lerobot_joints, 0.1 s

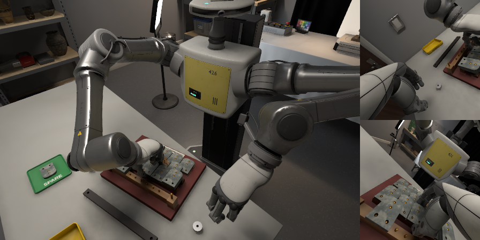R joints 115 19 -122 65 -16 95 35, 520 56 52, -6 -1 -100, -99 -12 6, 53, tips 13 16 134, 26 85 135, 6 86 135, -11 45 66. L joints 128 101 -122 139 77 -50 53, 527 330 127, 0 0 -100, -97 23 0, 35, tips 14 -25 134, 25 -76 135, 7 -77 135, -11 -43 71. Torso joints 557. Base. Camera 771 408 589, -58 -50 -64, -63 78 -4
{"right_j1.pos": 114.9, "right_j2.pos": 18.8, "right_j3.pos": -122.5, "right_j4.pos": 64.8, "right_j5.pos": -16.3, "right_j6.pos": 95.0, "right_j7.pos": 34.6, "right_grip.pos": 51, "right_thumb_x.pos": 12.9, "right_thumb_y.pos": 16.2, "right_thumb_z.pos": 134.3, "right_index_x.pos": 25.8, "right_index_y.pos": 85.1, "right_index_z.pos": 135.1, "right_middle_x.pos": 6.3, "right_middle_y.pos": 86.1, "right_middle_z.pos": 135.1, "right_ring_x.pos": -10.6, "right_ring_y.pos": 44.6, "right_ring_z.pos": 65.6, "left_j1.pos": 127.9, "left_j2.pos": 100.7, "left_j3.pos": -122.2, "left_j4.pos": 138.7, "left_j5.pos": 77.2, "left_j6.pos": -50.4, "left_j7.pos": 53.5, "left_grip.pos": 34, "left_thumb_x.pos": 14.3, "left_thumb_y.pos": -24.9, "left_thumb_z.pos": 134.5, "left_index_x.pos": 25.4, "left_index_y.pos": -76.3, "left_index_z.pos": 135.3, "left_middle_x.pos": 6.7, "left_middle_y.pos": -76.8, "left_middle_z.pos": 135.3, "left_ring_x.pos": -10.7, "left_ring_y.pos": -43.4, "left_ring_z.pos": 71.3, "t1.pos": 556.7, "forward.pos": 0.0, "left.pos": 0.0, "turn_left.pos": 0.0}

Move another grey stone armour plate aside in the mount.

{"right_j1.pos": 115.3, "right_j2.pos": 19.1, "right_j3.pos": -122.3, "right_j4.pos": 65.3, "right_j5.pos": -16.4, "right_j6.pos": 94.9, "right_j7.pos": 34.8, "right_grip.pos": 37, "right_thumb_x.pos": 12.8, "right_thumb_y.pos": 20.2, "right_thumb_z.pos": 134.3, "right_index_x.pos": 25.5, "right_index_y.pos": 82.2, "right_index_z.pos": 134.9, "right_middle_x.pos": 6.3, "right_middle_y.pos": 85.3, "right_middle_z.pos": 135.4, "right_ring_x.pos": -10.5, "right_ring_y.pos": 44.6, "right_ring_z.pos": 66.3, "left_j1.pos": 128.0, "left_j2.pos": 100.7, "left_j3.pos": -122.2, "left_j4.pos": 138.7, "left_j5.pos": 77.3, "left_j6.pos": -50.5, "left_j7.pos": 53.4, "left_grip.pos": 35, "left_thumb_x.pos": 14.8, "left_thumb_y.pos": -24.9, "left_thumb_z.pos": 133.7, "left_index_x.pos": 25.4, "left_index_y.pos": -76.2, "left_index_z.pos": 135.3, "left_middle_x.pos": 6.6, "left_middle_y.pos": -76.7, "left_middle_z.pos": 134.5, "left_ring_x.pos": -10.7, "left_ring_y.pos": -43.4, "left_ring_z.pos": 71.4, "t1.pos": 556.6, "forward.pos": -0.1, "left.pos": 0.1, "turn_left.pos": 0.0}
